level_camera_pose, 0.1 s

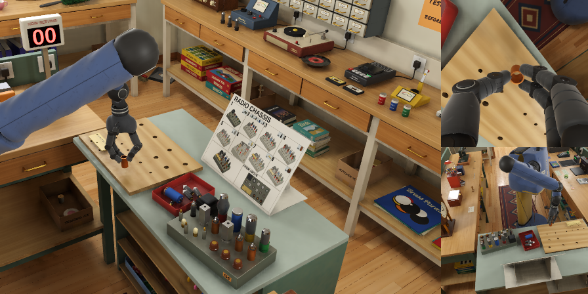R -291 1041 1554, 6 100 -6, -99 7 15, 13, tips 0 -17 176, 15 18 178, -15 18 178. Base. Camera 1127, 3 53 85, 100 -6 0
R427760639506600494401507515013t500500500i500500500m500500500 B500500500

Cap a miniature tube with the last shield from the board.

R435756631507600494401508515000t500508498i500494498m500494498
